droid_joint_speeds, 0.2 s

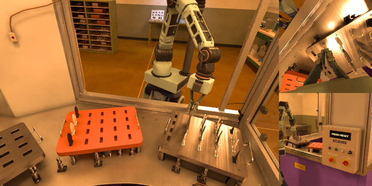R joints -41 18 17 112 -15 48 66, 311 353 150, 12 -1 -99, 0 100 -1, 4. Torso joints 421. Base. Camera 946 520 637, -66 -52 -54, -63 77 3

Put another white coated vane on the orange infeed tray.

[0.04, -0.15, 0.03, -0.08, 0.09, 0.21, -0.09, 1.00, 0.000, 0.000, 0.000, 0.00]
